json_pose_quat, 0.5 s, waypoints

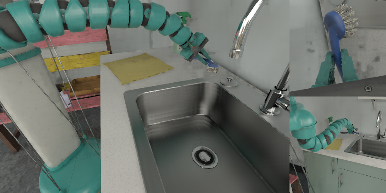R 737 425 235, 54 49 -68, -42 -55 -72, 14. Camera 856 -270 510, -45 68 -57, 85 52 -5
{"arm": {"position": [0.737, 0.425, 0.235], "rotation": [0.352, -0.859, 0.322, -0.184], "gripper": 0.014}}

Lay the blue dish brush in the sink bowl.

{"arm": {"position": [0.813, 0.272, 0.243], "rotation": [0.306, -0.818, 0.463, -0.152], "gripper": 0.000}}
